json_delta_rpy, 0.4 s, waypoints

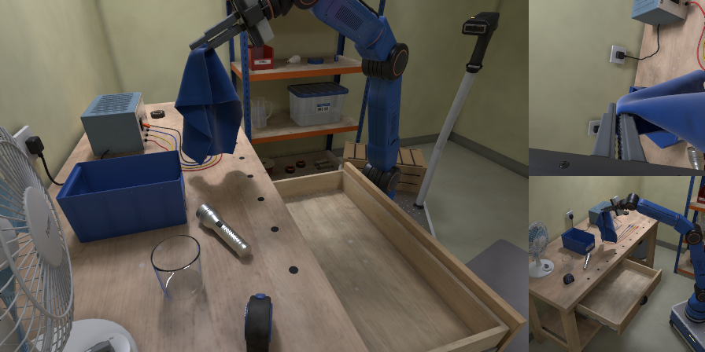R 922 -615 1235, 48 -75 -46, -25 38 -89, 5. Camera 1539 -273 1324, -81 -25 -53, -28 96 -1

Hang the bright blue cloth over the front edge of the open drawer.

{"arm": {"position": {"x": -18.3, "y": 135.5, "z": -36.9}, "rotation": {"roll": 9.5, "pitch": 6.1, "yaw": 0.4}, "grip": 0.00}}
